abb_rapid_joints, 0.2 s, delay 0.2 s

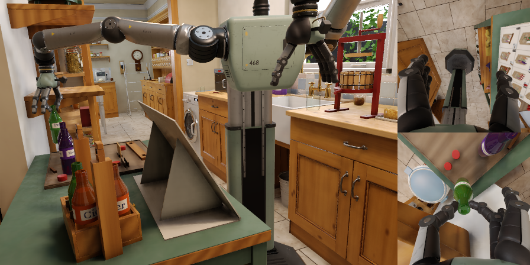R joints 43 113 -112 31 -61 65 45, -107 -878 1070, 1 0 -100, 92 -39 1, 16, tips 0 -18 144, 23 78 145, 0 16 146, -23 78 145. L joints 128 4 -105 90 -77 37 -94, 484 -42 1176, 0 0 -100, 0 -100 0, 126, tips 0 76 145, 23 -74 147, 0 -74 147, -23 -74 147. Torso joints 781. Base. Camera 1215 -406 1227, -97 11 -23, 13 99 -5
T_ROB_R: MoveAbsJ [42.7,113.0,-111.7,30.6,-61.2,64.9,45.1], vmax, fine, tool0;
T_ROB_R: g_MoveTo 16.2;
T_ROB_R: Set_thumb [0.0,-17.6,144.3];
T_ROB_R: Set_index [23.0,78.2,145.1];
T_ROB_R: Set_middle [0.0,16.3,145.9];
T_ROB_R: Set_ring [-23.0,78.4,145.0];
T_ROB_L: MoveAbsJ [127.6,3.6,-105.4,90.1,-77.2,37.5,-94.3], vmax, fine, tool0;
T_ROB_L: g_MoveTo 126.1;
T_ROB_L: Set_thumb [0.0,75.7,144.9];
T_ROB_L: Set_index [23.0,-74.1,146.5];
T_ROB_L: Set_middle [0.0,-74.1,146.5];
T_ROB_L: Set_ring [-23.0,-74.1,146.5];
Set_torso [780.6];
Set_base [0.0,0.0,0.0];

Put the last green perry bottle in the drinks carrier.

T_ROB_R: MoveAbsJ [25.7,117.1,-109.8,29.6,-54.7,81.3,41.6], vmax, fine, tool0;
T_ROB_R: g_MoveTo 1.5;
T_ROB_R: Set_thumb [0.0,0.4,136.2];
T_ROB_R: Set_index [23.0,77.9,145.2];
T_ROB_R: Set_middle [0.0,-10.0,133.4];
T_ROB_R: Set_ring [-23.0,78.0,145.2];
Set_base [0.0,0.1,0.0];
